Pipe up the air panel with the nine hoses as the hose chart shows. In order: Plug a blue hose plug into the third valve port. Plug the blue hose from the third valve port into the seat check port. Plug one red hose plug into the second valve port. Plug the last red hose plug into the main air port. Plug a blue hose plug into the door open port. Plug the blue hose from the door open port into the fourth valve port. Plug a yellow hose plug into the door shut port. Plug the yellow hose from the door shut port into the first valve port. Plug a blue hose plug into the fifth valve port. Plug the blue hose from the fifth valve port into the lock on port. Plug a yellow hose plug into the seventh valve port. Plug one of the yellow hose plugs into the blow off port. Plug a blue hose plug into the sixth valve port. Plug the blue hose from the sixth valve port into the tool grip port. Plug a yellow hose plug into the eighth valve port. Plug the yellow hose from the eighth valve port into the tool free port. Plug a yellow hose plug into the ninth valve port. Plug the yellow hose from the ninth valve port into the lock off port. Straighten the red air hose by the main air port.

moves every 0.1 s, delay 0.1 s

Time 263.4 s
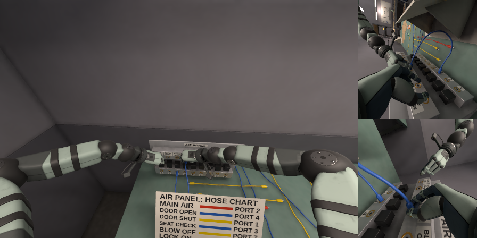C534 R510638350485588544403479508007t513524606i520544605m506544603r492536547e589565291 L474634344505586550400500509016t512481604i513440606m505464562r491466555e395569285

R501499507t498531487i497487494m498488492
Rt498532487
R501500508
Ri496488494m500489493
R500501507t497532486m501491495
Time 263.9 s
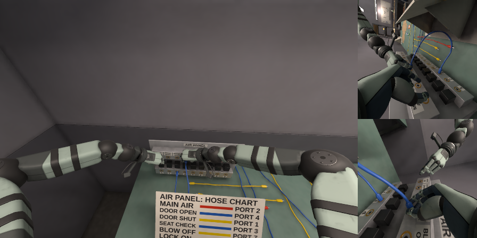C534 R510638351485588545403479508006t514524606i522544605m503543602r492536547e589565291 L474634344505586550400500509016t512481604i513440606m505464562r491466555e395569286

hold
R501501507
R501501508
hold
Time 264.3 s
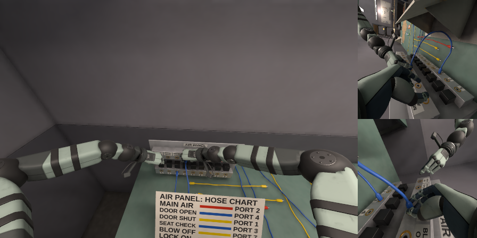C534 R510638351485588545403479508006t514525606i523544605m504543602r491536547e589565292 L474634344505586550400500509016t512481604i513440606m505464562r491466555e395569286

R501501509t503533485m501493497
hold
R501501509
R500502508500501500500
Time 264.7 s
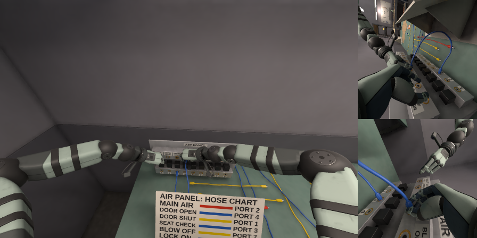C534 R510638352485588545403479508006t516525605i523545605m505544603r491536547e589565292 L474634344505586550400500509016t512481604i513440606m505464562r491466555e395569286

R500502508
hold
R500502507t500531487i494488495m499493497
R500502506t500529488m499494497
R500502505t499528488i494489495
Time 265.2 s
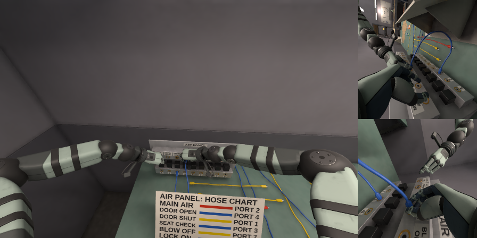C534 R510638351485588546403479508007t516525605i523546606m505544603r491536547e589565292 L474634344505586550400500509016t512481604i513440606m505464562r491466555e395569286

R499502504t499527489
R499502503t499526490i495489495m500495498
R499503502
R499503501
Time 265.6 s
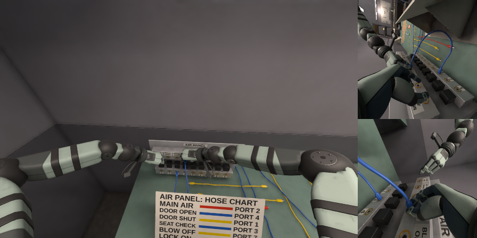C534 R510638351485588546403479508007t516525605i520546606m505544603r492536547e589564291 L474634344505586550400500509016t512481604i513440606m505464562r491466555e395569285

R499503499
R498503498
R498503497t499525491
R498503496
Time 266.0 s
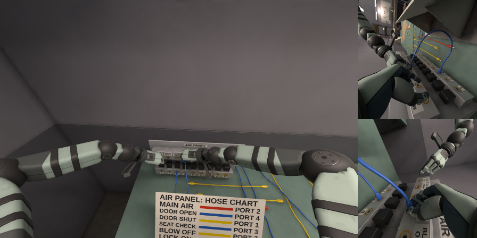C534 R510638350485587546403479509007t515525605i520546606m506544603r492536547e589564290 L474635343505586550400500509016t512481604i513440606m505464562r491466555e395569285

R498503495
Ri498490496m499494497
hold
hold
hold
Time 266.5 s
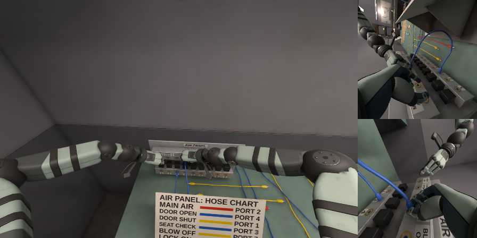C534 R510638349485587546403479509007t513525606i520546606m505545603r492537547e590564290 L474634343505586550400500509016t512481604i513440606m505464562r491466555e395568284

R498503496
R497503495
hold
R497503494
R496504493
R496504492
Rt503525491
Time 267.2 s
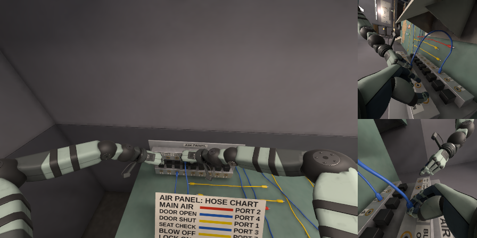C534 R510638349486587547403479510007t513525606i520546606m505545603r492537547e590564289 L474635343505587550400500509016t512481604i513440606m505464562r491466555e394568284

hold
hold
R499499498500500500500
Rt505525491i499491497
hold
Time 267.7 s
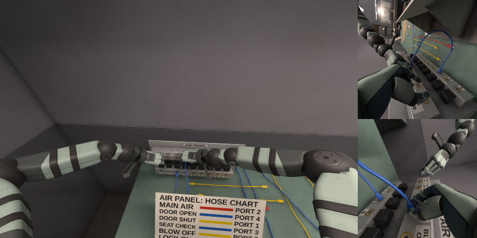C534 R510638348486587547403479510007t513525606i520546606m505545603r492537547e590564289 L474634343505587550400500509016t512481604i513440606m505464562r491466555e394568284

hold
R500499499500500500500m499493496
hold
hold
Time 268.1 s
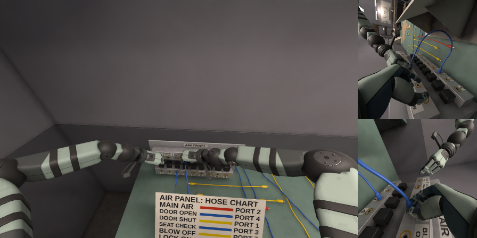C534 R510638349486587547403479510007t514526606i522547606m504544603r492537547e590564289 L474634343505586550400500509016t512481604i513440606m505464562r491466555e395568284

R499500498
R500499499500500500500
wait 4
Rt502512496i498495498m500497498
Rt499500500i500499500m500499500
Rt500499500i500501500m500501500
hold
Rt500500499i500501499m500502500
Rt500500499i500502499m500502500
Rt500496500i500505500m500506501
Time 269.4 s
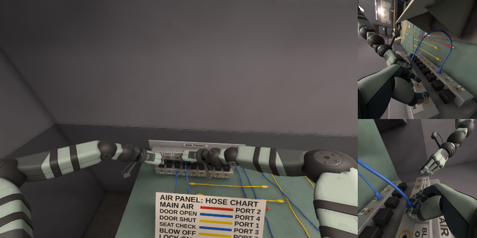C534 R510637349486587547403479510011t514523605i522548606m504546603r492537547e590564289 L474635343505587550400500509016t512481604i513440606m505464562r491466555e395568284

Rt499494499i499510500m500510502r500499504
Rt499493499i499511500m501513502
Rt499497499i498508499m501511501r500499504
Rt499500500i499504500m501510501r500499504
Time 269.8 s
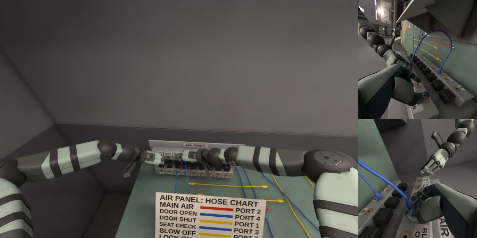C534 R510637349486587547403479510024t514519605i521556606m504554604r492536550e590564289 L474635343505586550400500509016t512481604i513440606m505464562r491466555e395568284

Ri499501500m501504500r500499504
Rr500499504
hold
Rm500499501
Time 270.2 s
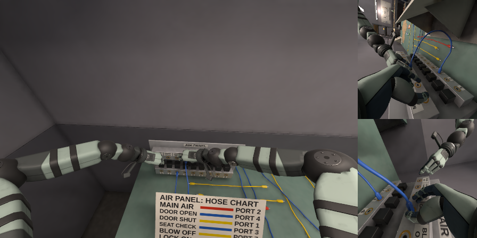C534 R510637349486587547403479510030t513519605i520560606m506562605r492534555e590564289 L474635343505587550400500509016t512481604i513440606m505464562r491466555e395568284

hold
Rm500498500
R500498495499499500500 L501498499500499500500
R497494489498498500500 L500497499500498500500
R496487485 L499494498500496499500
R498478485 L498492498500494498500
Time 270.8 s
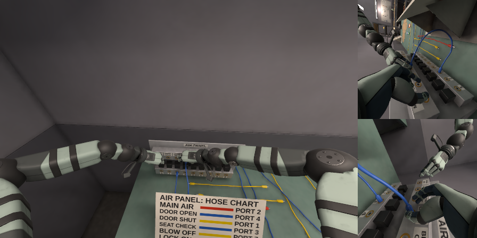C534 R509636346486588546403479509029t513519605i520560606m506560605r492534555e591563289 L474634343504587550400500507016t512481604i513440606m505464562r491466555e395568284

R503473486499503500500 L497490498501493498500
R507472487498508501500 L496488498501491498500
R512475488496512501500 L496487498500490498500
R517478488495515501500 L496486498500489497500
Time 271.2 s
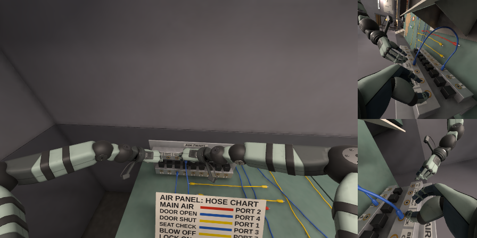C534 R511626341488589545404479516029t513519605i520560606m506560605r492534555e594555285 L472630343501586551400504495016t512481604i513440606m505464562r491466555e393568281

R521480489495516501500 L496486498500489497500
R523483490496515501500e513489484 L495486498500490497500
R523485492496515501500 L496486498500490498500
R524488493495515501500 L496486499500489498500
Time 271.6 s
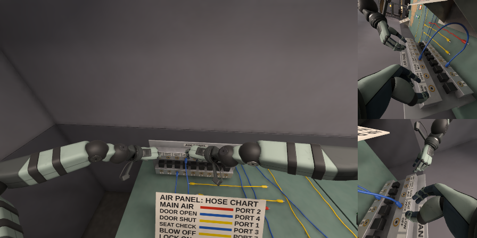C534 R520618337496591540410479539029t513519605i520560606m506560605r492534555e599548278 L470624343497586550402508480016t512481604i513440606m505464562r491466555e391567278

R524490494495515501500 L496486499500489497500
R524491496495515501500 L495486499500490497500
R523491497496516501500 L495486499501490497500
R523492496496516501500 L495486499501489498500
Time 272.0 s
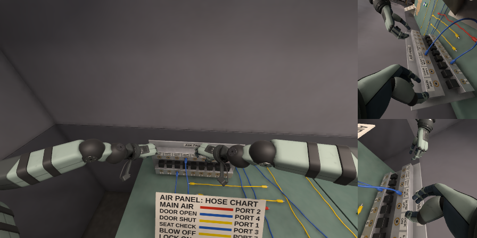C534 R530614336503594534422481559029t513519605i520560606m506560605r492534555e603544272 L467619343492587550407512465016t512481604i513440606m505464562r491466555e390565276

R524493496495515501500 L496486498500489498500
R525494496495515501500 L496486498500490498500
R524496496496514501500e504497492 L496487498500491498500
R521497497496512500500 L496489499500492498500
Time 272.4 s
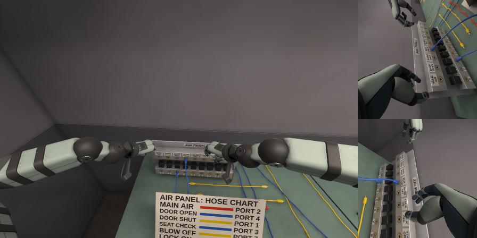C534 R541611334508596525439485578029t513519605i520560606m506560605r492534555e605540266 L465612342488587548415515450016t512481604i513440606m505464562r491466555e390562275

R517498498497510500500 L497491499500493498500
R513499499498508500500 L498493499501495499500
R508499499 L499496499500497499500
R503499499500502500500
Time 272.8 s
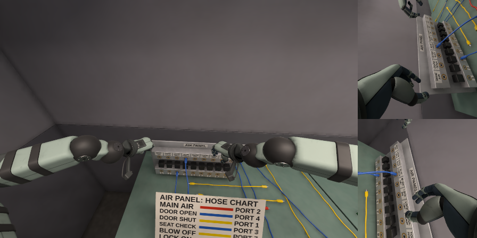C534 R547611334511597521448487585029t513519605i520560606m506560605r492534555e606540264 L464610342486587548419517444016t512481604i513440606m505464562r491466555e390560275

hold
R500499498500500500500 L500499498
R500499499
hold
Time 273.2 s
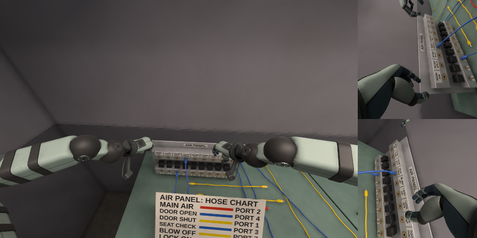C534 R547611334511597521449487585029t513519605i520560606m506560605r492534555e606539264 L464610342486587547419517444016t512481604i513440606m505464562r491466555e390560275

B499497500
B498490500
B495479501
R504500497 B493467501
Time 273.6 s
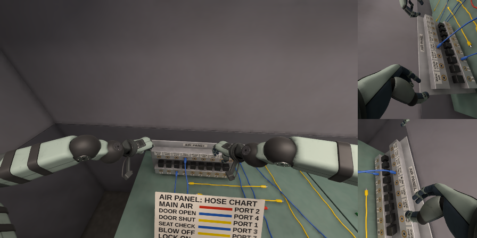C534 R548611334511597521449488585029t513519605i520560606m506560605r492534555e607539264 L464610342486587547419518443016t512481604i513440606m505464562r491466555e391560275

L507497497501500501500 B490457501
B488449500
B487443501
B486439501
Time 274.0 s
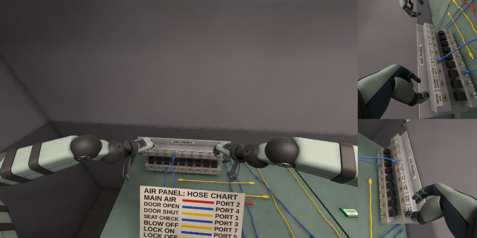C534 R548611333511597521449487585029t513519605i520560606m506560605r492534555e604540264 L465609342486587548419518444016t512481604i513440606m505464562r491466555e388559276

B486436501
B485436501
B486439501
B487444501
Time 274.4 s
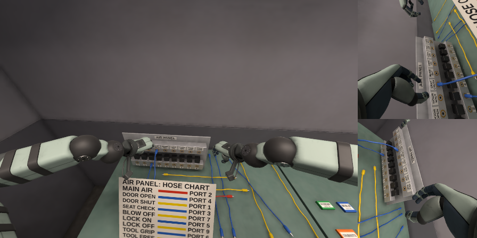C534 R547611334511597521449487585029t513519605i520560606m506560605r492534555e605539264 L464610342486587548419518444016t512481604i513440606m505464562r491466555e390560275

B489450501
B491459501
B493469501
B495480500
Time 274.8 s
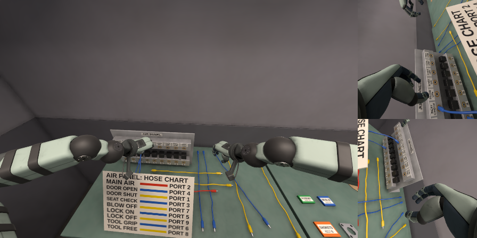C534 R546611334510597521449487585029t513519605i520560606m506560605r492534555e604539265 L463609343485587548419517444016t512481604i513440606m505464562r491466555e388560276

B498491500
hold
hold
hold
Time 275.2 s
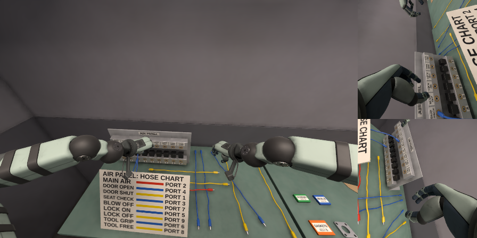C534 R547611334511597521449487585029t513519605i520560606m506560605r492534555e605539265 L463610343486587547419518443016t512481604i513440606m505464562r491466555e389560275

hold
hold
hold
hold
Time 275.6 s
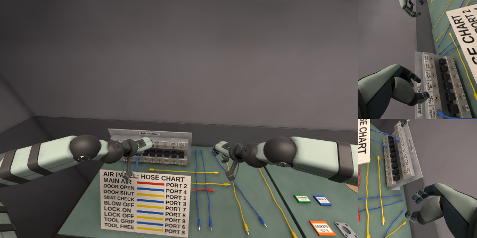C534 R547611334511597521449487585029t513519605i520560606m506560605r492534555e606539264 L464610342486587548419518444016t512481604i513440606m505464562r491466555e390560275

hold
R500505499499502500500t500501500i500498500m500499500
R501512499499503501500
R502519499498505502500
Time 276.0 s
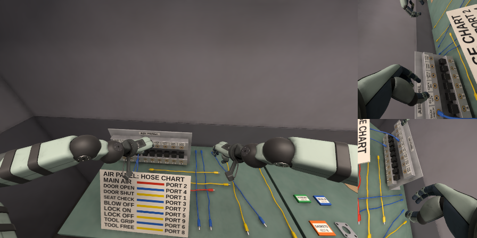C534 R547613334511597520450488586028t513519605i520559606m506560605r492534555e606540264 L464610342486587548419518444016t512481604i513440606m505464562r491466555e390560275

R503525500498507503500
R503533500497510503500
R502539500496511503500
R502542500496511504500
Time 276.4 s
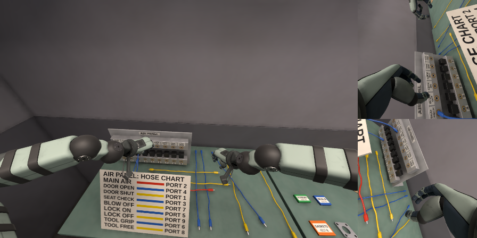C534 R548625334509598515461490592026t513520605i520558606m506559605r492534555e604543270 L464610342486587548419518444016t512481604i513440606m505464562r491466555e390560275

R502542500496511504500
R504542500496512504500e493525520
R503541499496512504500
R502541499496512504500
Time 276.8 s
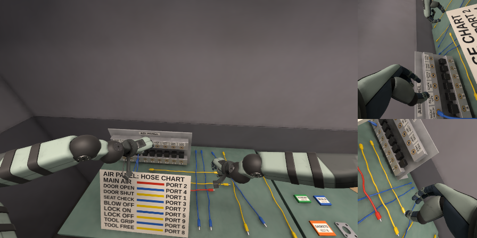C534 R549643334505600507478494597026t513520605i520558606m506559605r492534555e601551278 L464609342486587547419518444016t512481604i513440606m505464562r491466555e390560275

R501542500496511503500
R501542500497510503500e491530516
R501542500497509503500
R501542499498506502500
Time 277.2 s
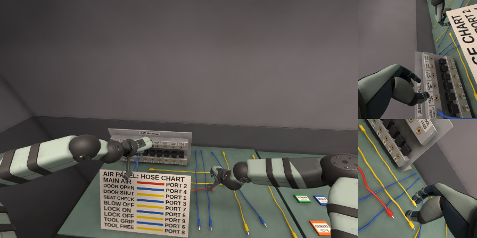C534 R549660334501600501493499600026t513520605i520558606m506559605r492534555e597562285 L464609342486587547419518444016t512481604i513440606m505464562r491466555e390560275

R501540498
R500536498
R501530498
R500522499e498519502
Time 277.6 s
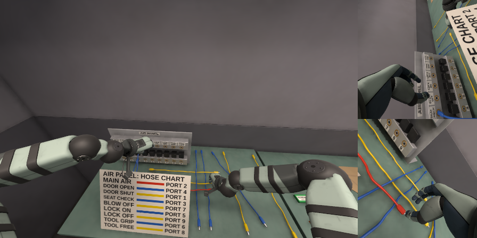C534 R549677334500600499497501600026t513520605i520558606m506559605r492534555e593574289 L464609342486587548419518444016t512481604i513440606m505464562r491466555e390560275

R501515499
R501507499
hold
R500499499
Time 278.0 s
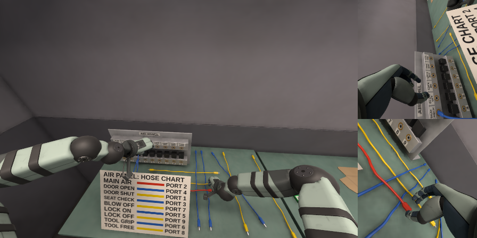C534 R550684334500600499497501600026t513520605i520558606m506559605r492534555e593581290 L464610342486587548419518444016t512481604i513440606m505464562r491466555e390560275

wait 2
R500500499
R500501499
R500503500
R500503500
R500504499
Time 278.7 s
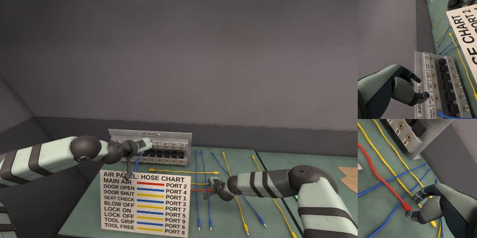C534 R549685334500600500497500600026t513520605i520558606m506559605r492534555e592582290 L464610342486587548419518444016t512481604i513440606m505464562r491466555e390560275

R500504499501499500500
R500505499
R500504500
R500505500
